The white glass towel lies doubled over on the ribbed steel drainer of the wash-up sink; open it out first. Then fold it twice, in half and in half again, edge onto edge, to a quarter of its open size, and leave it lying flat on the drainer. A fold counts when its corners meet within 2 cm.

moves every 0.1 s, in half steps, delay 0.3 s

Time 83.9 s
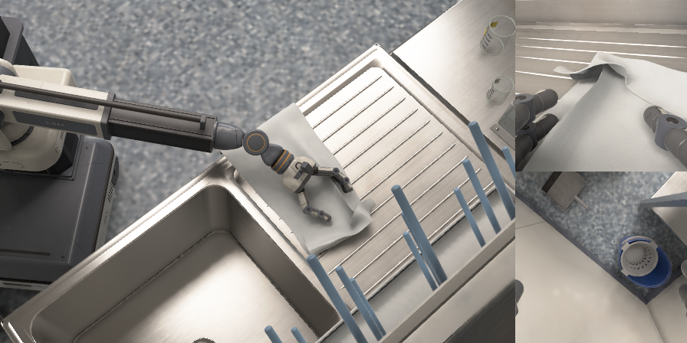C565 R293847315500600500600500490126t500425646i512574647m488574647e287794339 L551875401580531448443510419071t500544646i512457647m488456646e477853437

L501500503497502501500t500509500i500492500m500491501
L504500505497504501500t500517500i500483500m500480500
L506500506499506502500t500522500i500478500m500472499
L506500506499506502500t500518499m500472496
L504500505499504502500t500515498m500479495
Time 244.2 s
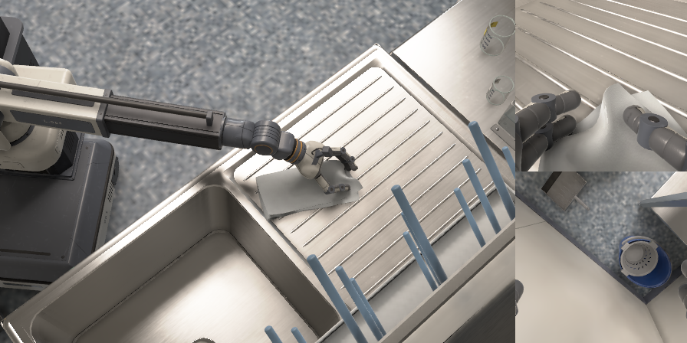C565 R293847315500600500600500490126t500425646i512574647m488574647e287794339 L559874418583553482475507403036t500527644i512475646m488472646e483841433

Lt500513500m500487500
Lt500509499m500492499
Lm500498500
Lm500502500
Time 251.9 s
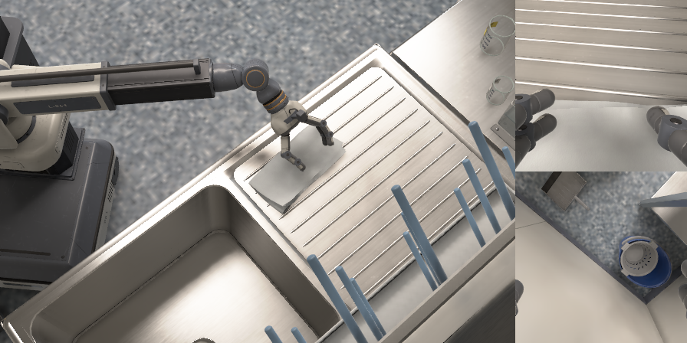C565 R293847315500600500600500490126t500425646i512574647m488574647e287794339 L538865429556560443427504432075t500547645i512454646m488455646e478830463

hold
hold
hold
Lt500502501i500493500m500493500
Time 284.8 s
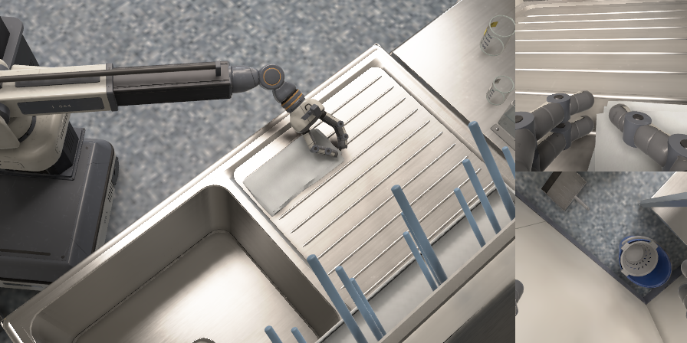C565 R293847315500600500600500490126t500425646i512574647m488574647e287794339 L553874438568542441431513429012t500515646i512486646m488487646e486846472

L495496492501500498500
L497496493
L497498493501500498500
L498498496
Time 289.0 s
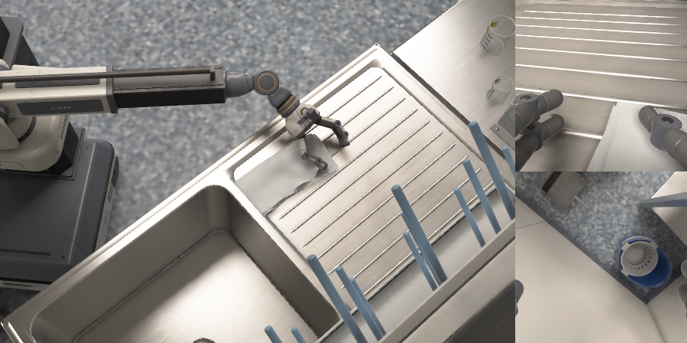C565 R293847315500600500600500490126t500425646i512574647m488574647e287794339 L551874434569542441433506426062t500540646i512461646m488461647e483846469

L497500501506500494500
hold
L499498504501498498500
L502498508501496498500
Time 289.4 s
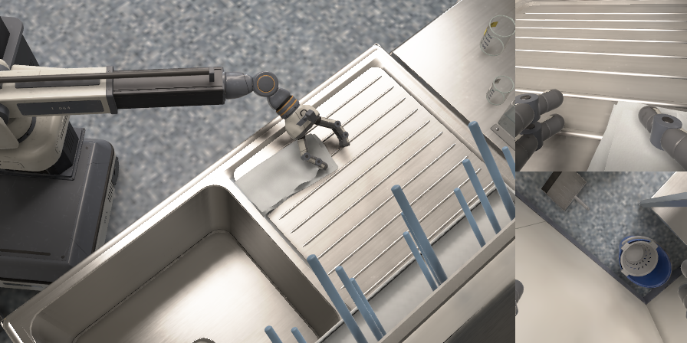C565 R293847315500600500600500490126t500425646i512574647m488574647e287794339 L551874434570542443433511426062t500540646i512461646m488461647e483846468

L506496513501492498500
L508496517500490500500
L510496518500488500500
L509498520503488499500
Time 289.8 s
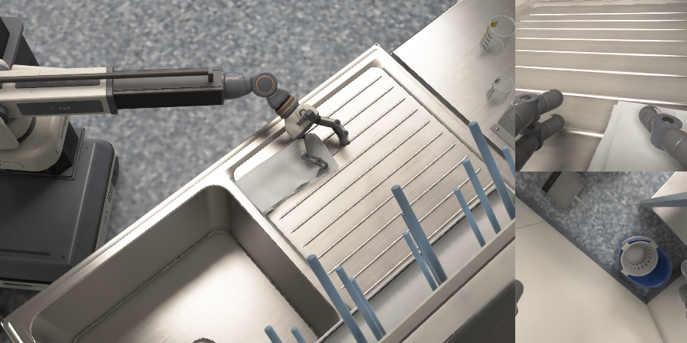C565 R293847315500600500600500490126t500425646i512574647m488574647e287794339 L551874435572542444435512425062t500540646i512461646m488461647e482847468

L506498516503490499500
L504496512501492498500
L503496509501494498500t500499499
L501498506500496500500
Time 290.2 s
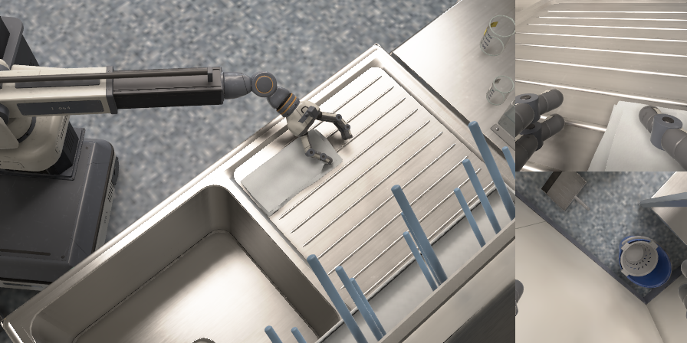C565 R293847315500600500600500490126t500425646i512574647m488574647e287794339 L553874439576542451441512420062t500541646i512461646m488461647e482846468

L501498503500498500500
hold
hold
Lt500500501
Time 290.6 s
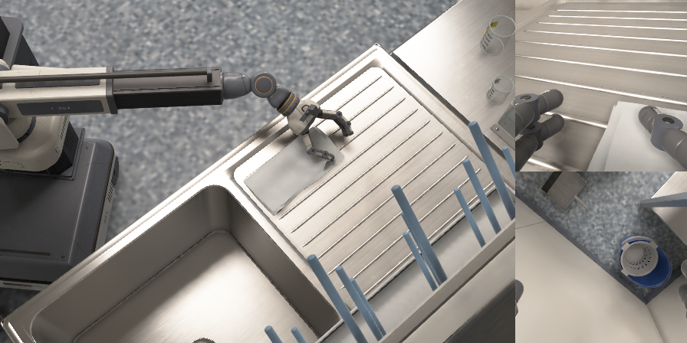C565 R293847315500600500600500490126t500425646i512574647m488574647e287794339 L554874441578542454444512418062t500540645i512461646m488461647e481846468

Lt500496501i500504500m500504500
L497496498504500501500t500488501i500512500m500512500
L495496497508500503500t500488500m500512500
L494494494509500504500t500488500i500512500m500512500
L496494495509500504500t500487500i500512500m500512500
L496494495509500504500t500488500i500512500m500512500
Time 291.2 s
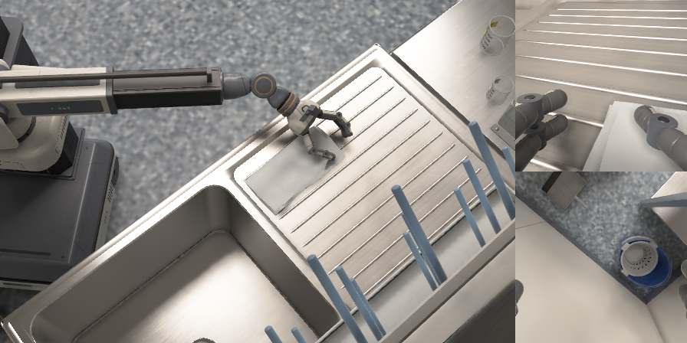C565 R293847315500600500600500490126t500425646i512574647m488574647e287794339 L554874440578543455444514418050t500534646i512467647m488467647e481846467

L494494494511498502500t500488500i500512500m500512500
L494494494511498502500t500497499i500502499m500502499
L494494494512498503500t500494498i500504499m500505499
L494494494512498503500t500499500i500501500m500501500
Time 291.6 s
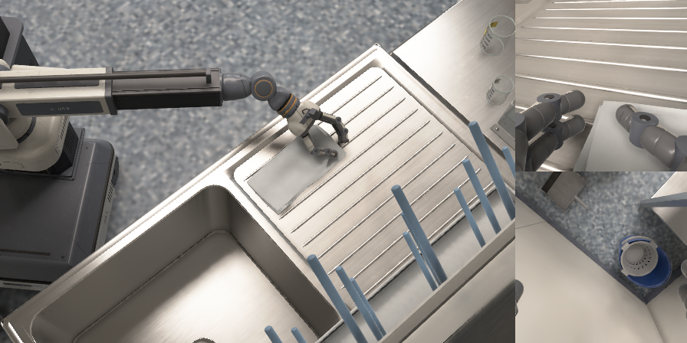C565 R293847315500600500600500490126t500425646i512574647m488574647e287794339 L554874439577548458444518419022t500519646i512480647m488481647e481843465

L493494493513498502500t500496499i500504499m500504499
L494494494512498503500t500494499i500505499m500505499
L494496494512496503500t500499500i500502500m500502500
L494496494512496503500i500500501
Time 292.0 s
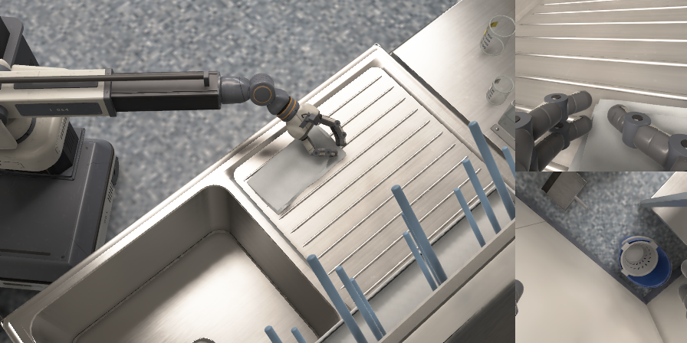C565 R293847315500600500600500490126t500425646i512574647m488574647e287794339 L553873438576553463445524420012t500514645i512485646m488485646e481840461

L494496494512498503500t500498500i500502500m500502500
L494496494514498504500t500501500i500499500m500499500
L494496494515496503500t500497499i500502499m500502499
L495494492516496501500t500495498i500504499m500504499
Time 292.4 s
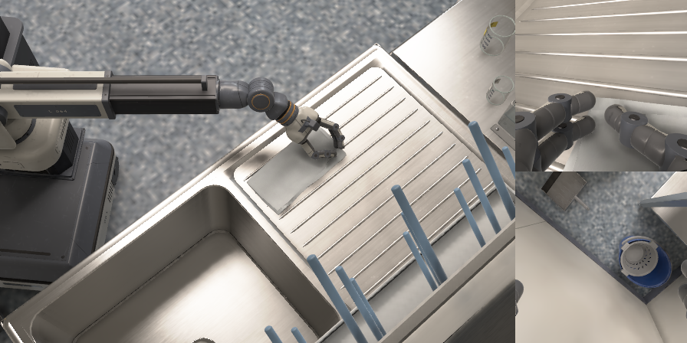C565 R293847315500600500600500490126t500425646i512574647m488574647e287794339 L552873437576558470446530421008t500512645i512487646m488488646e480838456

L495494492518498502500t500494498i500505499m500505499
L495496492522500503500t500504502i500499501m500498501
L494496494522500503500
L497496498516500501500
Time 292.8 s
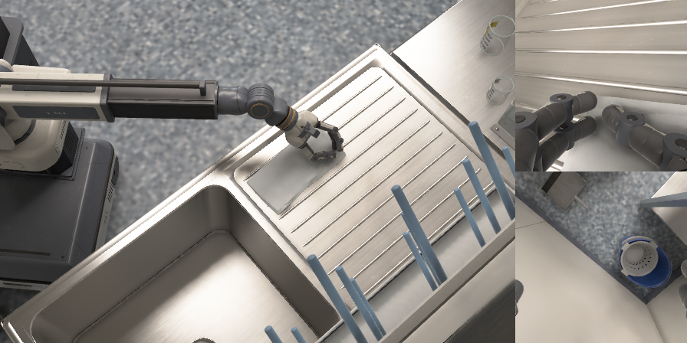C565 R293847315500600500600500490126t500425646i512574647m488574647e287794339 L551873435575562478447537424001t500508643i512490645m488490645e480836451

L497496501m500498501
hold
hold
Lt500502500
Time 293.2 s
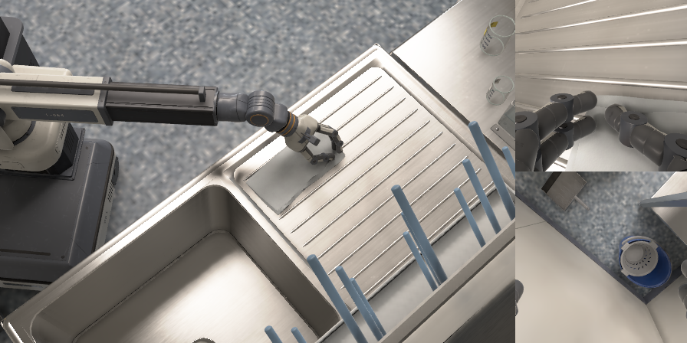C565 R293847315500600500600500490126t500425646i512574647m488574647e287794339 L551873435574565486446546429006t500512645i512488646m488489646e480834446

hold
L498500499
Lt500502501
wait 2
L499488502t500503501
L499476502
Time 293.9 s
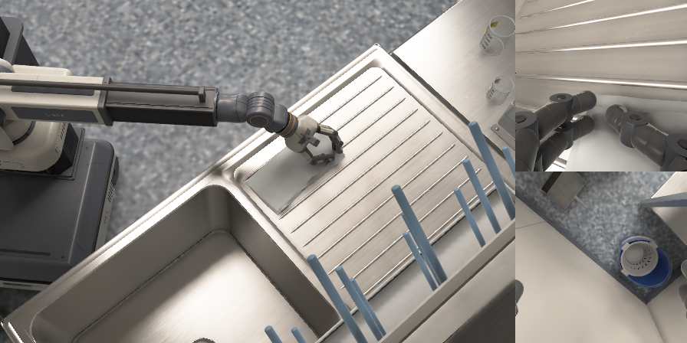C565 R293847315500600500600500490126t500425646i512574647m488574647e287794339 L551873434574565486446546429007t500512645i512488646m488488647e480834445

L499466502
L499464502t500499500
L497474501
hold
hold
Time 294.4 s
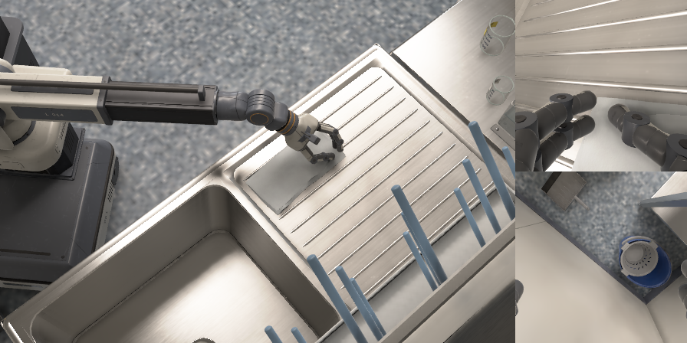C565 R293847315500600500600500490126t500425646i512574647m488574647e287794339 L551870434574565486446546429010t500515646i512488646m488488647e480831446

L499496502
hold
hold
hold
L499494502
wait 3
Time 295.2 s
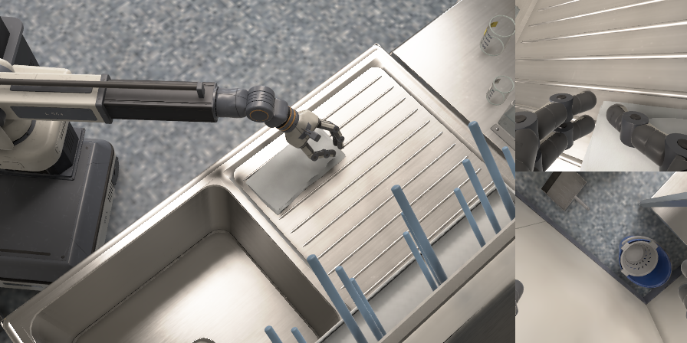C565 R293847315500600500600500490126t500425646i512574647m488574647e287794339 L551867434574565486446546429008t500513646i512488646m488488647e480829446

L499496502497500501500t500508500i500492500m500492500
L498494503494500501500t500517500i500483500m500484500
L498492503490500501500t500524500i500476500m500476500
L498492503487500501500t500527500i500472500m500472500
L499492504486500503500t500527500i500472500m500472500
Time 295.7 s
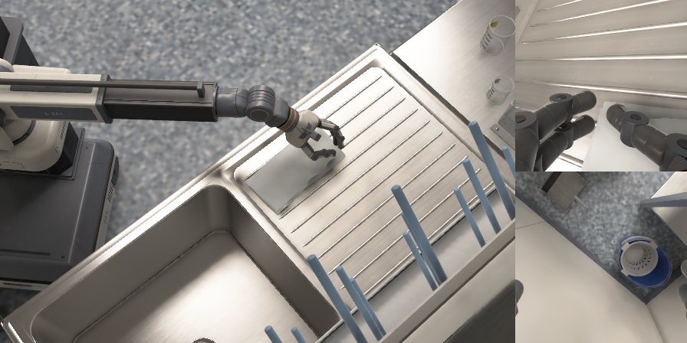C565 R293847315500600500600500490126t500425646i512574647m488574647e287794339 L551867434574565486446546429010t500514646i512487646m488487647e480828446

L498490506486500503500
L499490504486500500500m500489499
L499490504486502500500
L499492504484502502500
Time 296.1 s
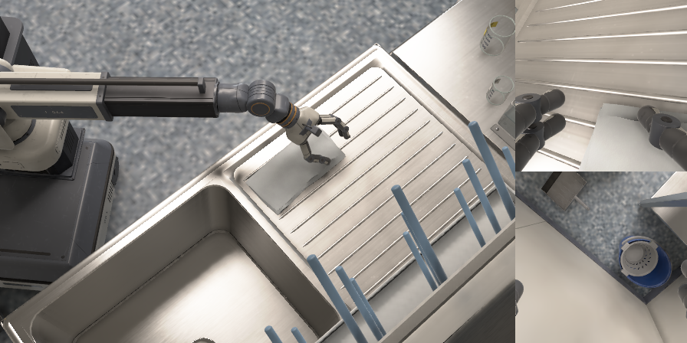C565 R293847315500600500600500490126t500425646i512574647m488574647e287794339 L551866435573565481446539426068t500543646i512458647m488458647e481828449

L499490504486500503500
L498492503486500503500
L498492503486500500500
L499492504486500500500
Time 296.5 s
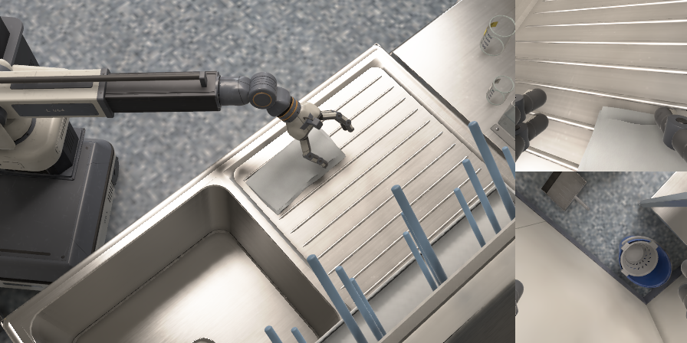C565 R293847315500600500600500490126t500425646i512574647m488574647e287794339 L551865435572564473445530422090t500554646i512447647m488447647e482827453

L499490504486500503500
L499492504486500503500
L499492504486500500500
L498492503486500500500
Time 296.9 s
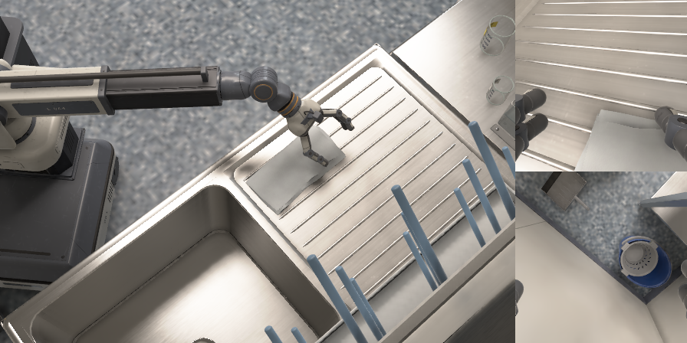C565 R293847315500600500600500490126t500425646i512574647m488574647e287794339 L551864436572562468445523420090t500554646i512447647m488447647e482828457

L498490503486500503500
L499492504486500503500
L499492504487500501500
L498494503488500500500
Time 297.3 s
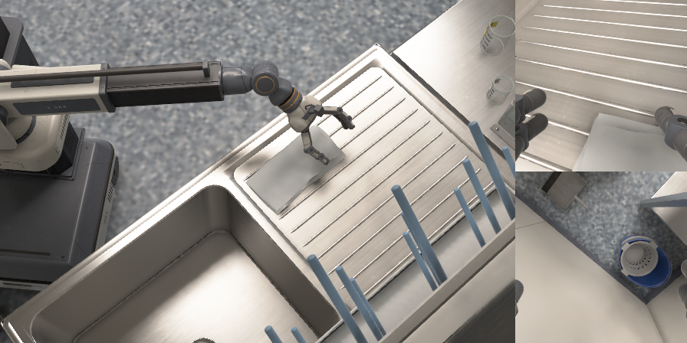C565 R293847315500600500600500490126t500425646i512574647m488574647e287794339 L551863436571559461445513418090t500554646i512447647m488447647e483828460

L499494502492500502500
hold
hold
hold
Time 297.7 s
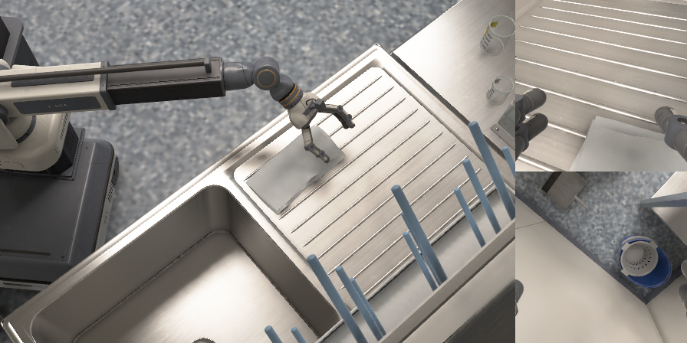C565 R293847315500600500600500490126t500425646i512574647m488574647e287794339 L551862437570556456444504417090t500554646i512447647m488447647e483829463

L487488498t500508500i500492500m500492500
L474476495502498504500t500515500i500484500m500485500
L456460491505496510500t500517501i500485501m500485501
L440448485506496516500i500489500m500489500
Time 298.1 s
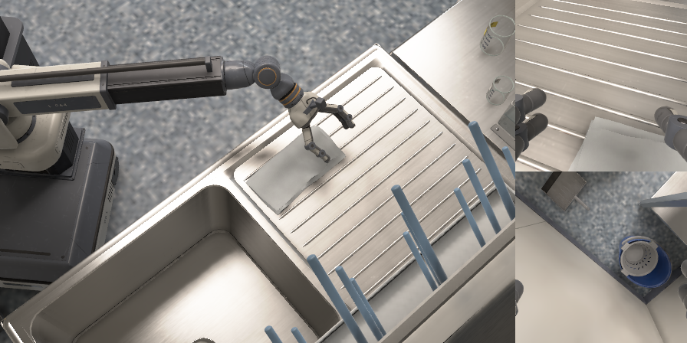C565 R293847315500600500600500490126t500425646i512574647m488574647e287794339 L552861437569556455445502417090t500554646i512447647m488447647e484828464

L428440482508496517500i500492500m500492500
L424440481508494517500t500505499
L420448476506496516500t500503499
L416460472507500514500m500499500
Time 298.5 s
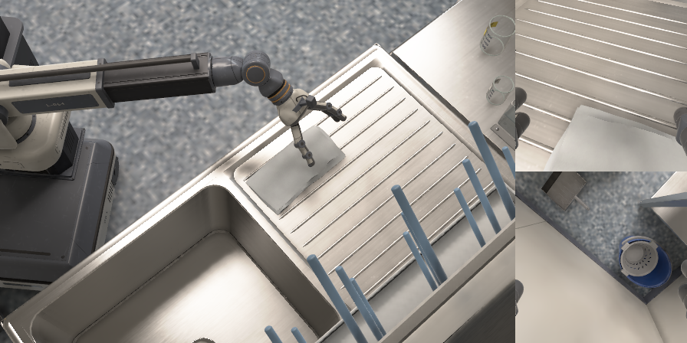C565 R293847315500600500600500490126t500425646i512574647m488574647e287794339 L542854434566563459446501416124t500572647i512430647m488430647e478820461

L414474468508504513500
L411482464507506512500
L410488463505508510500
L409488460506508509500
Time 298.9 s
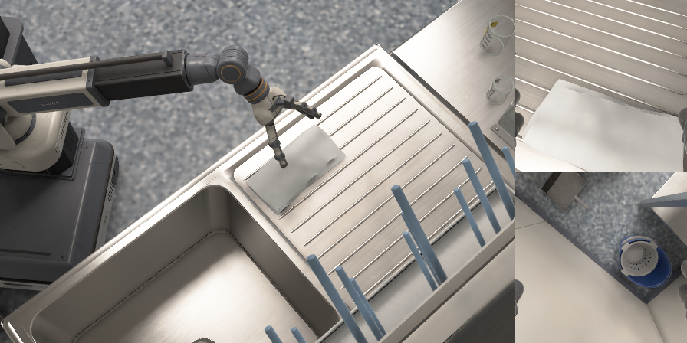C565 R293847315500600500600500490126t500425646i512574647m488574647e287794339 L525844430560572464448500415126t500575646i512426647m488426647e466808454

L411490461506508509500
L409490460506508509500
L410490463505508510500
L408488462505506510500
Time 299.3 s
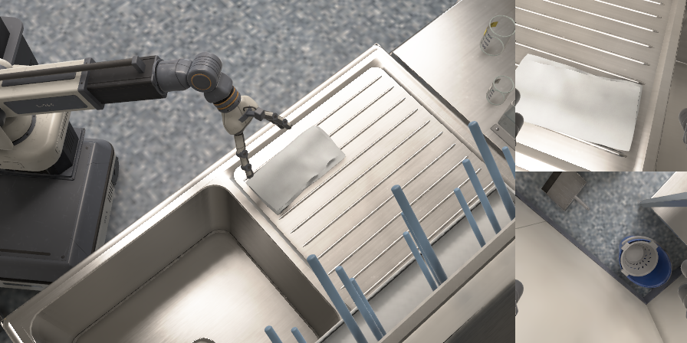C565 R293847315500600500600500490126t500425646i512574647m488574647e287794339 L506842421553577465444501417126t500575646i512426647m488426647e452803447

L408488462506508509500
L410490463506508509500
L416490464506508509500
L422492466505506508500
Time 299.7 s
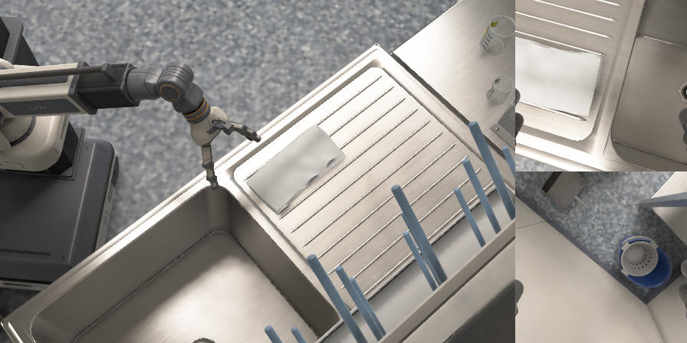C565 R293847315500600500600500490126t500425646i512574647m488574647e287794339 L487841413546582466440500420126t500575646i512426647m488426647e438800440

L441492473503504507500
L460494484501504506500
L481496492
hold
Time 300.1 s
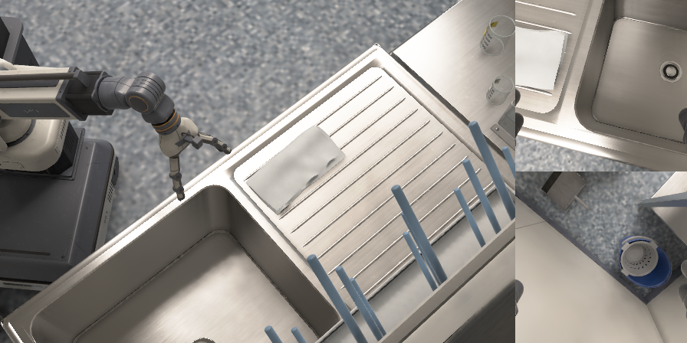C565 R293847315500600500600500490126t500425646i512574647m488574647e287794339 L470840406540585467436500423126t500575646i512426647m488426647e425798434

hold
L499496502
hold
hold
